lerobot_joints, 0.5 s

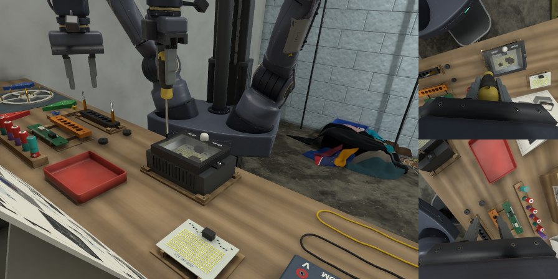R joints 25 15 41 96 -29 80 -23, 424 -229 973, 0 0 -100, 72 -70 -1, 39. L joints -13 34 39 77 -33 92 -166, 431 6 1019, -1 0 -100, 64 77 0, 33. Torso joints 405. Base. Camera 978 285 1163, -86 -27 -43, -32 94 5
{"right_j1.pos": 25.1, "right_j2.pos": 15.0, "right_j3.pos": 41.4, "right_j4.pos": 95.9, "right_j5.pos": -29.4, "right_j6.pos": 80.2, "right_j7.pos": -23.1, "right_grip.pos": 36, "left_j1.pos": -12.9, "left_j2.pos": 34.2, "left_j3.pos": 39.0, "left_j4.pos": 77.4, "left_j5.pos": -33.3, "left_j6.pos": 92.0, "left_j7.pos": -166.2, "left_grip.pos": 30, "t1.pos": 405.3, "forward.pos": 0.0, "left.pos": 0.0, "turn_left.pos": 0.0}

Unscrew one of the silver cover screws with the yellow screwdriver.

{"right_j1.pos": 25.1, "right_j2.pos": 15.1, "right_j3.pos": 41.4, "right_j4.pos": 95.8, "right_j5.pos": -29.5, "right_j6.pos": 80.2, "right_j7.pos": -23.1, "right_grip.pos": 36, "left_j1.pos": -14.7, "left_j2.pos": 33.5, "left_j3.pos": 34.7, "left_j4.pos": 79.1, "left_j5.pos": -31.7, "left_j6.pos": 89.3, "left_j7.pos": -148.3, "left_grip.pos": 0, "t1.pos": 405.2, "forward.pos": 0.0, "left.pos": -0.1, "turn_left.pos": 0.0}
